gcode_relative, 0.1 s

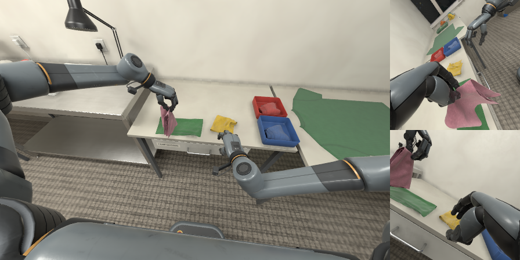R 472 -74 925, 49 19 -85, 86 3 50, 36, tips 16 20 123, 26 73 125, 6 73 125, -13 40 66. L 587 181 1011, 1 -1 -100, -21 98 -1, 0, tips 16 -41 123, 24 -56 125, 6 -55 124, -14 -42 56. Base. Head 6 50. Camera 125 10 1423, 64 7 -77, 10 -99 0

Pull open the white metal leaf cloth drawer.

T1 G91 G1 X0.1 Y-0.5 Z0.0 A0.0 B0.0 C0.0 S36.4
T2 G91 G1 X-0.1 Y-0.4 Z0.0 A0.1 B0.0 C-0.3 S0.0
M100 (base) 0.1 0.0 -0.1
